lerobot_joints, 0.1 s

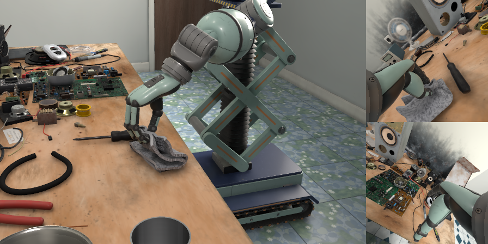R joints 97 16 -77 107 -117 102 -95, 506 31 278, 0 0 -100, 100 0 0, 96, tips 15 -12 123, 21 106 124, 4 106 125, -13 107 122. L joints 50 54 -7 32 61 -58 -42, 576 735 49, 6 8 -100, -99 -10 -7, 4, tips 14 -35 125, 21 -54 126, 4 -54 126, -12 -50 121. Torso joints 286. Camera 721 1451 404, -28 -87 -41, -95 30 2
{"right_j1.pos": 97.1, "right_j2.pos": 15.5, "right_j3.pos": -76.8, "right_j4.pos": 107.4, "right_j5.pos": -117.3, "right_j6.pos": 102.1, "right_j7.pos": -94.6, "right_grip.pos": 100, "right_thumb_x.pos": 14.9, "right_thumb_y.pos": -12.0, "right_thumb_z.pos": 123.1, "right_index_x.pos": 21.1, "right_index_y.pos": 105.6, "right_index_z.pos": 124.2, "right_middle_x.pos": 3.9, "right_middle_y.pos": 106.3, "right_middle_z.pos": 125.3, "right_ring_x.pos": -12.6, "right_ring_y.pos": 106.7, "right_ring_z.pos": 121.6, "left_j1.pos": 50.2, "left_j2.pos": 54.1, "left_j3.pos": -6.8, "left_j4.pos": 32.4, "left_j5.pos": 60.6, "left_j6.pos": -57.9, "left_j7.pos": -42.2, "left_grip.pos": 5, "left_thumb_x.pos": 14.2, "left_thumb_y.pos": -34.8, "left_thumb_z.pos": 125.3, "left_index_x.pos": 21.0, "left_index_y.pos": -54.3, "left_index_z.pos": 126.3, "left_middle_x.pos": 4.4, "left_middle_y.pos": -53.9, "left_middle_z.pos": 125.6, "left_ring_x.pos": -12.2, "left_ring_y.pos": -49.9, "left_ring_z.pos": 120.6, "t1.pos": 286.4}

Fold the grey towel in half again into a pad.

{"right_j1.pos": 97.1, "right_j2.pos": 15.5, "right_j3.pos": -76.8, "right_j4.pos": 107.4, "right_j5.pos": -117.3, "right_j6.pos": 102.1, "right_j7.pos": -94.5, "right_grip.pos": 100, "right_thumb_x.pos": 14.9, "right_thumb_y.pos": -12.0, "right_thumb_z.pos": 123.1, "right_index_x.pos": 21.1, "right_index_y.pos": 105.6, "right_index_z.pos": 124.2, "right_middle_x.pos": 3.9, "right_middle_y.pos": 106.3, "right_middle_z.pos": 125.3, "right_ring_x.pos": -12.6, "right_ring_y.pos": 106.7, "right_ring_z.pos": 121.6, "left_j1.pos": 50.1, "left_j2.pos": 54.2, "left_j3.pos": -6.5, "left_j4.pos": 32.2, "left_j5.pos": 60.8, "left_j6.pos": -57.2, "left_j7.pos": -43.0, "left_grip.pos": 0, "left_thumb_x.pos": 16.8, "left_thumb_y.pos": -57.3, "left_thumb_z.pos": 117.2, "left_index_x.pos": 20.3, "left_index_y.pos": -42.1, "left_index_z.pos": 120.8, "left_middle_x.pos": 4.7, "left_middle_y.pos": -47.8, "left_middle_z.pos": 122.9, "left_ring_x.pos": -11.9, "left_ring_y.pos": -49.2, "left_ring_z.pos": 120.3, "t1.pos": 286.4}
